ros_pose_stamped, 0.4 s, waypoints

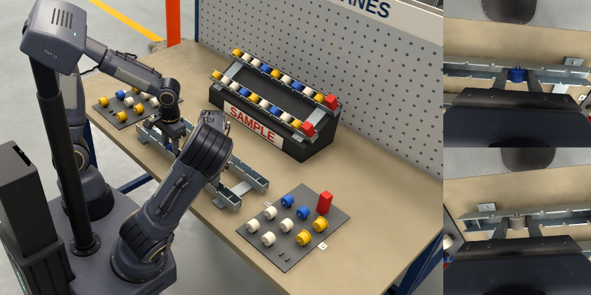R 357 -110 43, -1 0 -100, -1 100 0, 39. L 355 91 43, 0 0 -100, -1 100 0, 39. Base. Camera -319 -851 1025, 53 55 -65, 74 -67 4
right_pose: {position: {x: 0.3568, y: -0.1097, z: 0.0434}, orientation: {x: 0.004, y: -1.000, z: 0.001, w: 0.003}}
right_gripper: {position: 0.0394}
left_pose: {position: {x: 0.3550, y: 0.0907, z: 0.0428}, orientation: {x: 0.003, y: -1.000, z: 0.000, w: 0.001}}
left_gripper: {position: 0.0394}
base: {forward: 0.0000, left: 0.0000, turn_left: 0.000}

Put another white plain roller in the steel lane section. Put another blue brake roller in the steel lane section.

right_pose: {position: {x: 0.3577, y: -0.1120, z: 0.0707}, orientation: {x: 0.000, y: -1.000, z: 0.000, w: 0.000}}
left_pose: {position: {x: 0.3561, y: 0.0945, z: 0.0712}, orientation: {x: 0.000, y: -1.000, z: 0.000, w: 0.001}}
left_gripper: {position: 0.0464}
base: {forward: 0.0000, left: 0.0001, turn_left: 0.000}
